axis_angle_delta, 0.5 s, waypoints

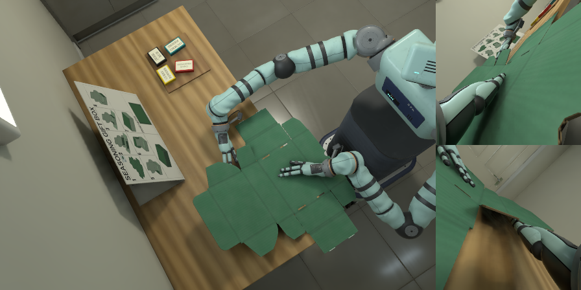R 727 -192 862, 16 34 -93, 41 83 37, 25, tips 46 87 63, 23 120 82, 3 129 85. L 525 -1 839, 28 -14 -95, -86 41 -31, 29, tips 47 -87 62, 22 -124 76, 3 -134 79. Base. Camera 869 200 2190, -10 -33 -94, -86 51 -9

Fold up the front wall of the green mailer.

right position: -3.5 0.5 5.7; rotation: 0.69 -0.20 0.70 15.8; gripper: 2.5; thumb: 0.0 0.0 -0.1; index: 0.0 0.3 -0.3; middle: 0.0 0.0 0.0
left position: 0.0 0.0 -0.7; rotation: 0.48 0.87 -0.12 2.1; gripper: 1.3; thumb: 0.0 0.0 0.0; index: 0.1 0.7 0.9; middle: 0.1 0.5 0.6
base: 0.0 0.0 0.0
